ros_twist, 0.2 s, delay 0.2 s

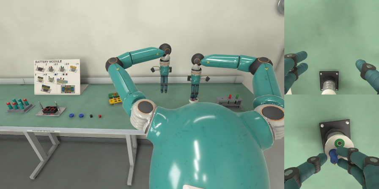R 485 -29 113, -2 0 -100, -100 0 2, 16, tips 0 -16 145, 12 16 146, -12 17 146. L 469 159 177, 0 0 -100, 100 1 0, 85, tips 0 52 146, 12 -50 146, -12 -50 146. Camera -411 143 645, 84 16 -51, 15 -99 -5

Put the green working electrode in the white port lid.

right_twist: {linear: {x: -0.001, y: 0.000, z: 0.008}, angular: {x: 0.00, y: 0.00, z: 0.00}}
right_gripper: {position: 0.016}
right_thumb: {thumb_x: 0.000, thumb_y: 0.000, thumb_z: 0.000}
right_index: {index_x: 0.000, index_y: 0.000, index_z: 0.000}
right_middle: {middle_x: 0.000, middle_y: 0.000, middle_z: 0.000}
left_twist: {linear: {x: 0.000, y: 0.000, z: 0.000}, angular: {x: 0.00, y: 0.00, z: 0.00}}
left_gripper: {position: 0.085}
left_thumb: {thumb_x: 0.000, thumb_y: 0.000, thumb_z: 0.000}
left_index: {index_x: 0.000, index_y: 0.000, index_z: 0.000}
left_middle: {middle_x: 0.000, middle_y: 0.000, middle_z: 0.000}
